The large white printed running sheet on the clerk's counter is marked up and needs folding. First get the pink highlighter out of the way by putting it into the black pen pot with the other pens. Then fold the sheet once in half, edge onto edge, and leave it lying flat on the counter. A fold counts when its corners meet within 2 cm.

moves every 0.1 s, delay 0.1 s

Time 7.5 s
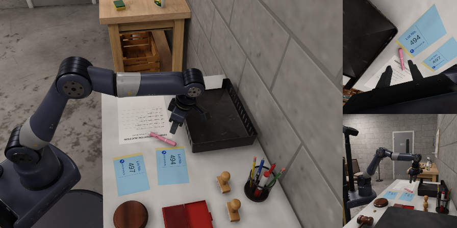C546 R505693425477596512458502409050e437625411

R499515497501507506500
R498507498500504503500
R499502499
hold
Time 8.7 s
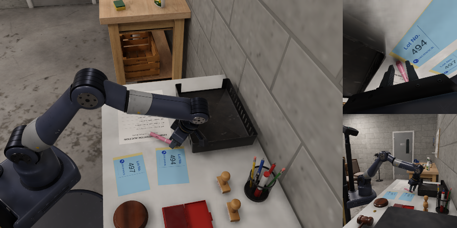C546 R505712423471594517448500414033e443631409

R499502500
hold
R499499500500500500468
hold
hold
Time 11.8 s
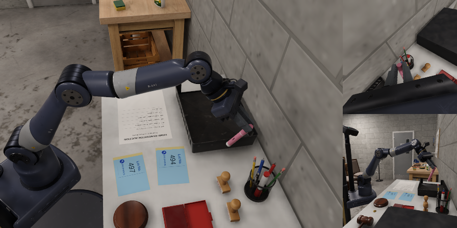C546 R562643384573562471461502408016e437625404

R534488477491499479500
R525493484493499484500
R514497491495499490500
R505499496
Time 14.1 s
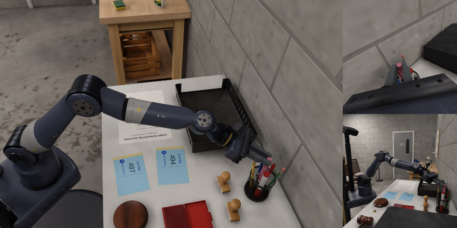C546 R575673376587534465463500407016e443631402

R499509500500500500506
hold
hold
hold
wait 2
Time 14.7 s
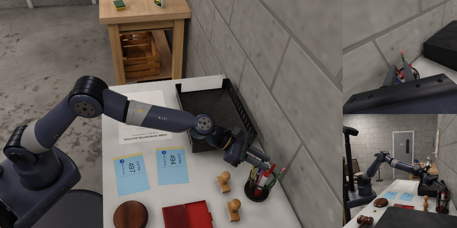C546 R575675376587534465463500407022e443631402

hold
R499498500
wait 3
R496486501
R492473503500500500503
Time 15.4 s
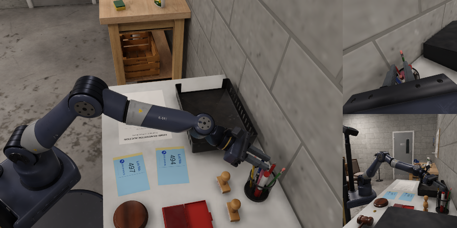C546 R575675376587534465463500407022e442630402

R486467508500499502500
R480470514501499504511
R470480523503498509500
R462493531505497514511
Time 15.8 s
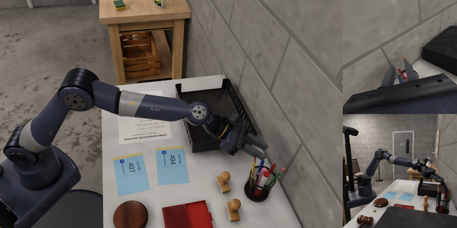C546 R568662381586538466464500407035e433622405

R459500535506495516500
R459503536507494516510
R458506536506494516500
R458510537505494515507
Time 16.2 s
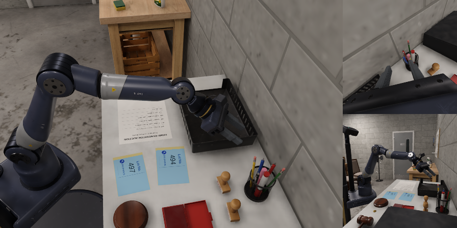C546 R551662396577560477471501404054e421614408

R459514536504495514500
R459516535503496514507
R459518533501496513500
R459519533501496513507
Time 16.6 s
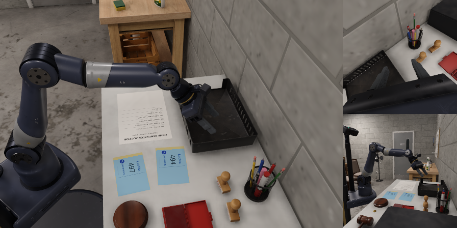C546 R533668412565575486478501402067e412609411

R460519533501496513500
R460519533501495513507
R459519533501494514500
R460519533501493514507
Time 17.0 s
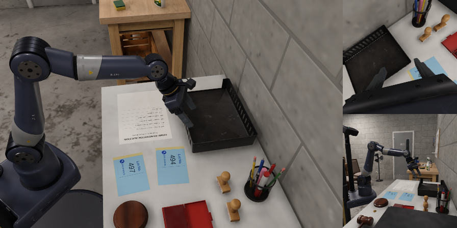C546 R516676428550586492485499401081e406607414

R460518533501493513500
R460518533501493513507
R459518533501493514500
R459518532500492514507
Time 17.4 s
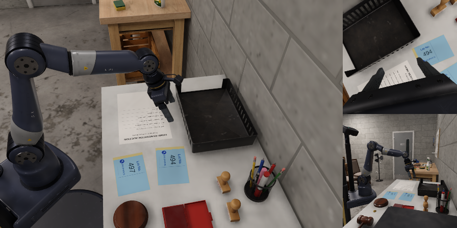C546 R499685443532595498497499400095e403606417

R459518532500492514500
R460518533500492514506
R461517531499492514500
R464516527499492513500
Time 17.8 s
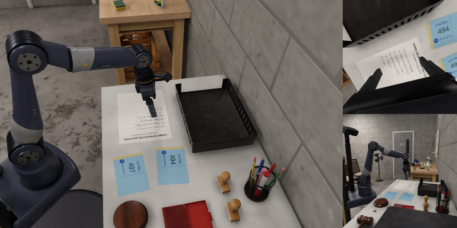C546 R481692458513599501509499400108e403607421

R474512520499494509500
R485507512500497506500
R493502505500499503500
hold
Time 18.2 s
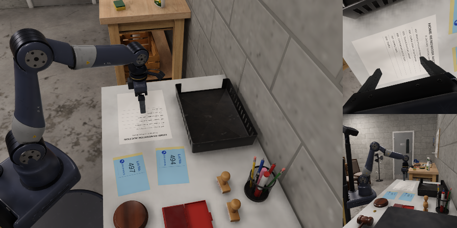C546 R472697465500600500516500401108e405608424

hold
hold
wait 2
R501501499
hold
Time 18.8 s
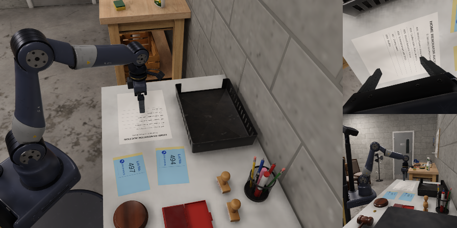C546 R471697466500600500517500401108e405608424

hold
hold
R501510499
R501521499500501500500
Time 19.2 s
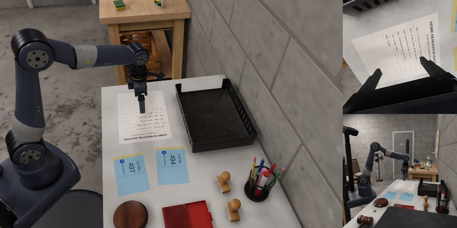C546 R472699465500600500517500401108e405608425

R502528499
R502529499500501500500
R501524499
R500518499
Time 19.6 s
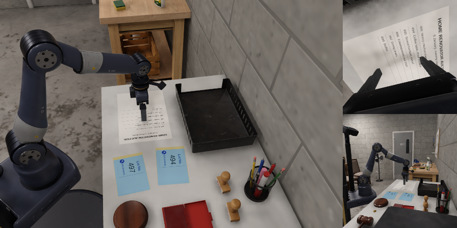C546 R473711465500600500515500401108e410611427

R500514499
R500512499
R499507499
R499505499
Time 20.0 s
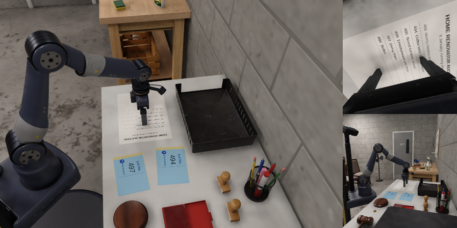C546 R473715465500600500515500401108e412612428

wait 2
R499504499500501500490
R499503499500501500490
R499503500499500501490
R499503500499500501490
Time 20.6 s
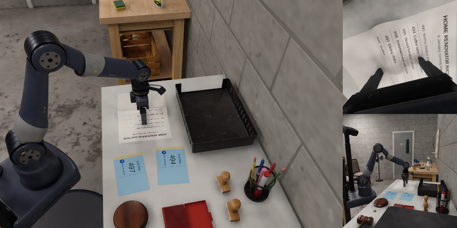C546 R473715465501600500514500401098e412612428

R499503499500500500490
R499503498500500500490
R499503499499500500490
R499503500500500500490
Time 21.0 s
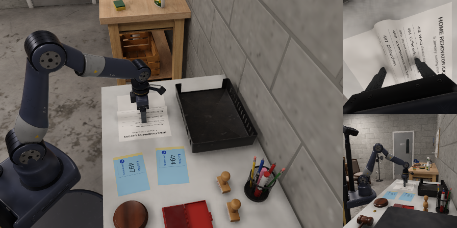C546 R473715465501600500515500401076e411612428

R499503499500500501490
R500503499499500501490
R500503500500500500490
R499503499500500500490
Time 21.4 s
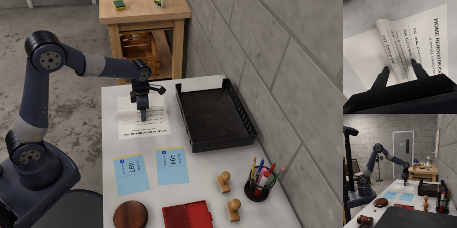C546 R473715465500600500515500401057e412612428

R499503499499500500490
hold
hold
R499503499500500501490
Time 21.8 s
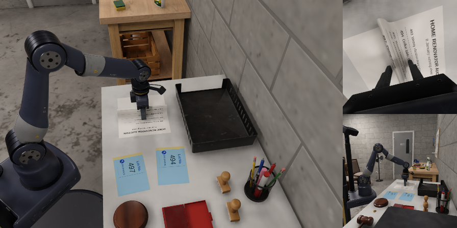C546 R473715465501600500515500401047e412612428

R499503499500500501490
hold
hold
R499502499500500500490
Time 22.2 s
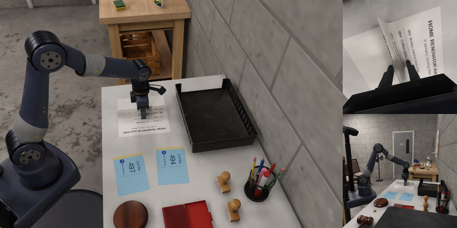C546 R473715465500600500515500401037e412612428

R499493499500500500490
R499483500500500500490
R500477500500500500490
R500475499500500500490
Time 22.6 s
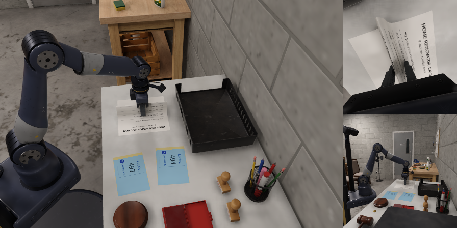C546 R473709465500600500515500401018e409610427

R500474499500500500491
R500475500500500500492
R500474500
R500472500500500500495
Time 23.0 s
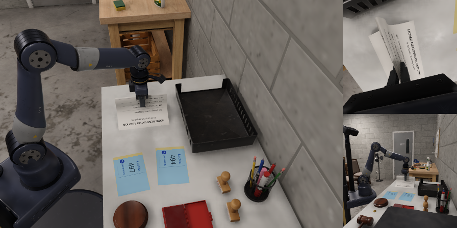C546 R473697465500600501515500401007e405608424

R499471499
R499473499
R500483500
hold
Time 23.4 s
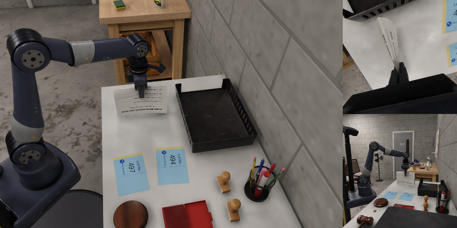C546 R473687465501600501515500401002e403607423

hold
hold
hold
R500501496492500499500
R501503493485500498500
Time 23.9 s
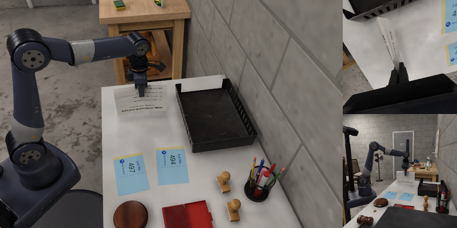C546 R473687465501600499515499401002e403608424

R501504493482500497500
R501503493480500496500
R501503493479500496500
R501505493479500496500
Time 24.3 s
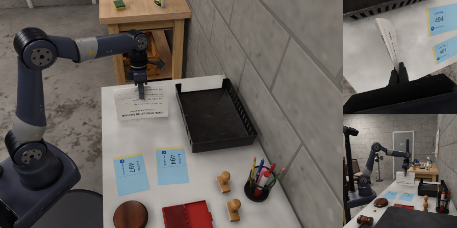C546 R473688462505595470514470406002e407611431

R501510493479500496500
R501514494479500497500
R500516497480500497500
R500516499481500497500
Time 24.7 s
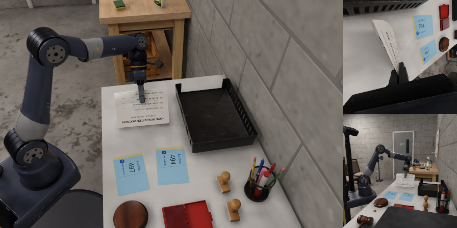C546 R474693460508581442512441420002e412617441

R499517501486500497500
R499518504492500498500
R498519507
R498519509498500500500
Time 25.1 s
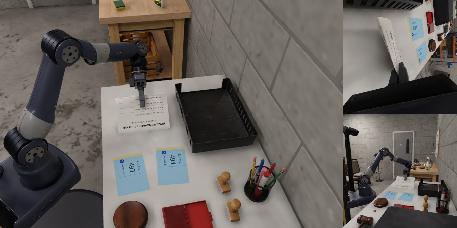C546 R473701461511569428510427432002e416623449

R498518509
R498516509499500500513
R498508507503500500500
R498501505507500501521
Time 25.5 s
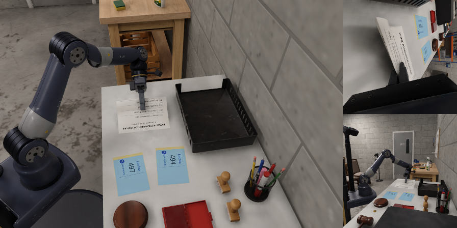C546 R473709465510567427510426433012e418627454

R499497503508500501500
R499497504509500502519
R498497506514500503500
R498497507518500503521
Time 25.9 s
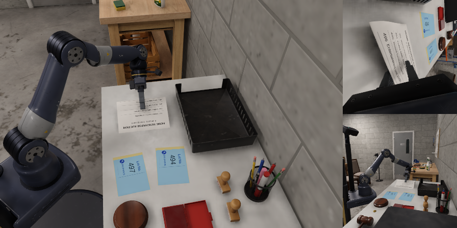C546 R472708468509577437511436424041e416623449

R498496507520500503500
R498496508521500503521
R498495509520500503500
R499495509520500504520
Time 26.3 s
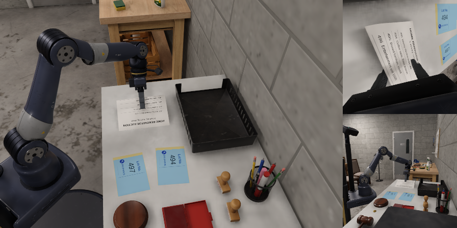C546 R472707472506593463513462408071e412616440

R498493509520500504500
R498492510519499503516
R498493509516496503500
R498494508513490503505
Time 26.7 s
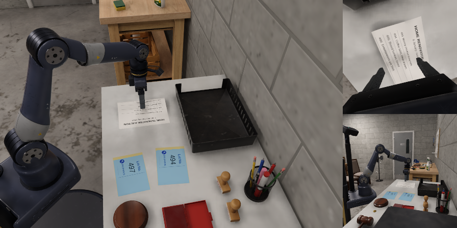C546 R471704476502600491516491402097e409612433

R498496507507477502500
R499497506502464501503
R499498507500455500500
R498499508500451500503
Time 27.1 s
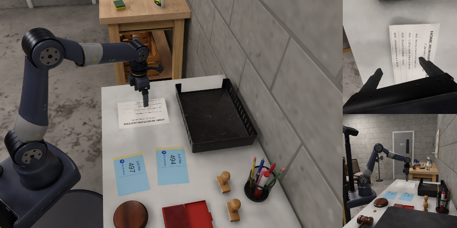C546 R471702480500600500555500416103e409612432

R498499508500450501500
R498498508500450501503
R498498507500454500500
R499499505500461500500
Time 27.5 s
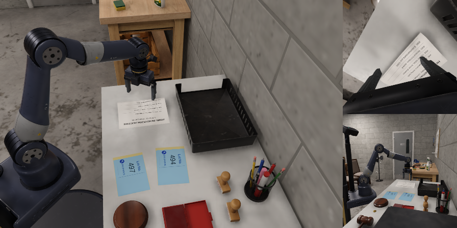C546 R470702483500600500597500476109e409613434

R499499503500472500500
R499499502501483500500
R500499501501492500500
R500500500500497500500
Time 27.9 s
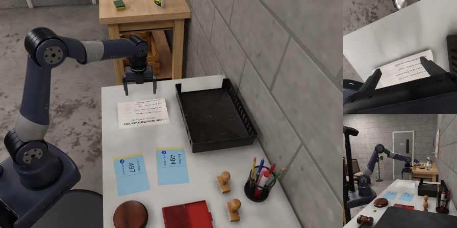C546 R470702485500600500599500514109e410613434

hold
hold
R508506499500500500500
R516513499500499500500
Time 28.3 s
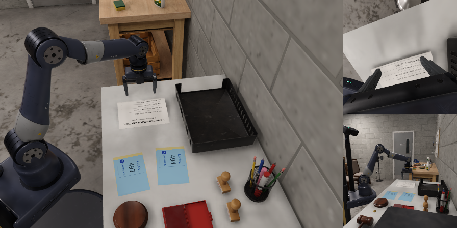C546 R470702485500600500599500515109e411614435

R519517498500498500500
R517517498
R510517499500499500500
R504515500
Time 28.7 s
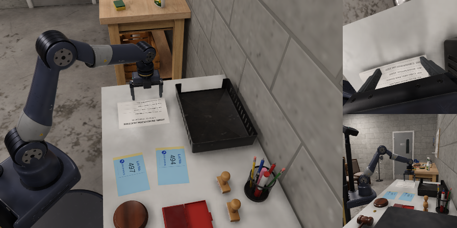C546 R478710485500600500599500517109e417618438

R501513499
R500511499
R499507499
R499503499
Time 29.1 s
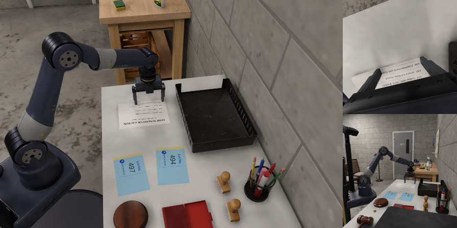C546 R479715485500600500598500517109e418619439

R499495499
R496485498
R485482496
R473486494
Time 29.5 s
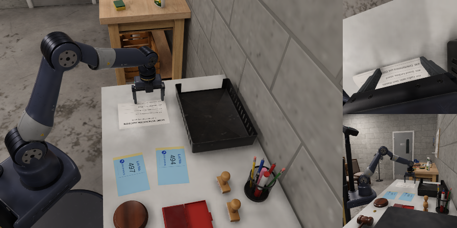C546 R477711484500600500598500517109e415616437

R467494493
R467501493
R477507495
R488511497
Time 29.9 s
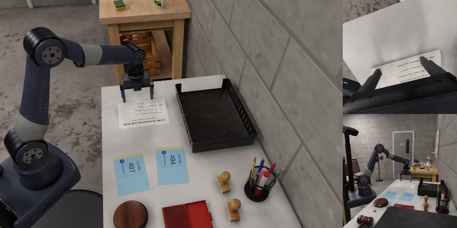C546 R464709482500600500598500517109e407611433

R495514498
R498514499
R500508500
hold
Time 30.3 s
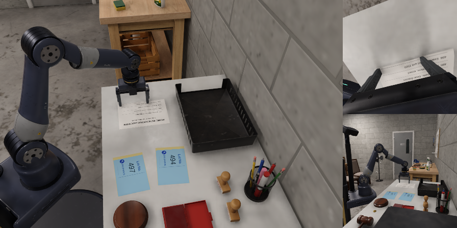C546 R462715482500600500598500517109e408612434

hold
hold
R500490499
R501476498
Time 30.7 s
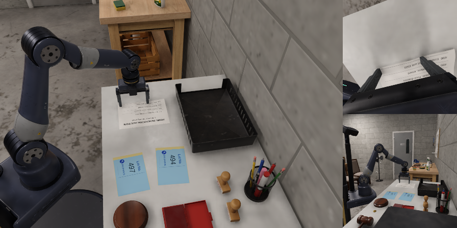C546 R462713481500600500598500517109e407612434

R504462496
R507457492
R511456489
R512457488
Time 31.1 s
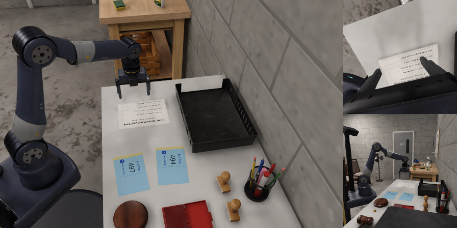C546 R465695478500600500598500517109e403609429

R510465489
R507476492
R504488496
R501496499
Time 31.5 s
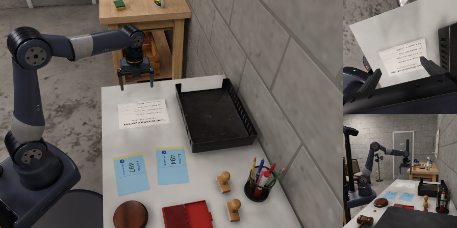C546 R468684475500600500598500518109e402608426

hold
hold
hold
hold
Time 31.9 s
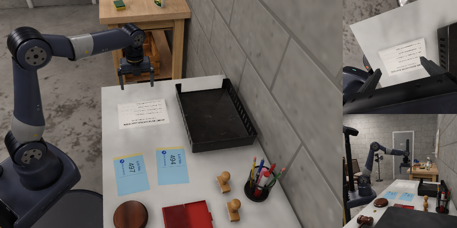C546 R468684475500600500598500518109e402608426

hold
hold
hold
R500499499
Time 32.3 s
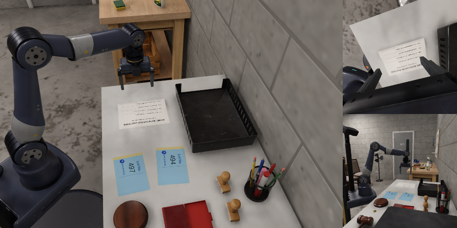C546 R468684475500600500598500518109e402608426

done
